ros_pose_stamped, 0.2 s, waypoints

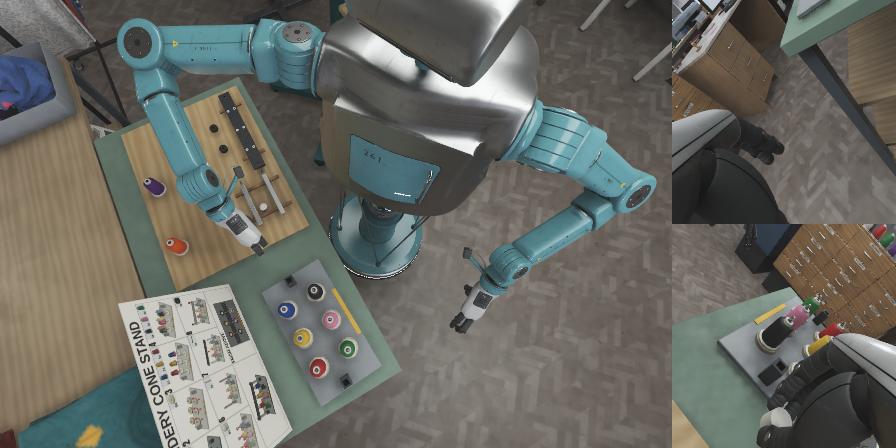R 375 -255 126, 0 -1 -100, 44 90 -1, 14, tips 16 32 124, 21 60 125, 4 62 125. L 294 324 -14, 0 0 -100, -100 0 0, 96, tips 15 12 123, 21 -106 124, 4 -106 125. Base. Camera 477 44 928, -27 -15 -95, -41 91 -3
right_pose: {position: {x: 0.3753, y: -0.2550, z: 0.1262}, orientation: {x: -0.227, y: -0.974, z: 0.003, w: 0.001}}
right_gripper: {position: 0.0143}
right_thumb: {thumb_x: 0.0156, thumb_y: 0.0319, thumb_z: 0.1239}
right_index: {index_x: 0.0209, index_y: 0.0603, index_z: 0.1248}
right_middle: {middle_x: 0.0038, middle_y: 0.0620, middle_z: 0.1251}
left_pose: {position: {x: 0.2944, y: 0.3245, z: -0.0142}, orientation: {x: -0.707, y: 0.707, z: 0.000, w: 0.000}}
left_gripper: {position: 0.0960}
left_thumb: {thumb_x: 0.0152, thumb_y: 0.0119, thumb_z: 0.1231}
left_index: {index_x: 0.0212, index_y: -0.1056, index_z: 0.1243}
left_middle: {middle_x: 0.0041, middle_y: -0.1062, middle_z: 0.1253}
base: {forward: 0.0000, left: 0.0000, turn_left: 0.000}

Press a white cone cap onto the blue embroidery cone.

right_pose: {position: {x: 0.4126, y: -0.2154, z: 0.1362}, orientation: {x: -0.228, y: -0.974, z: 0.002, w: -0.002}}
right_gripper: {position: 0.0000}
right_thumb: {thumb_x: 0.0175, thumb_y: 0.0505, thumb_z: 0.1176}
right_index: {index_x: 0.0202, index_y: 0.0492, index_z: 0.1210}
right_middle: {middle_x: 0.0043, middle_y: 0.0544, middle_z: 0.1222}
left_pose: {position: {x: 0.2944, y: 0.3245, z: -0.0143}, orientation: {x: -0.707, y: 0.707, z: 0.000, w: 0.000}}
base: {forward: -0.0001, left: 0.0002, turn_left: 0.000}
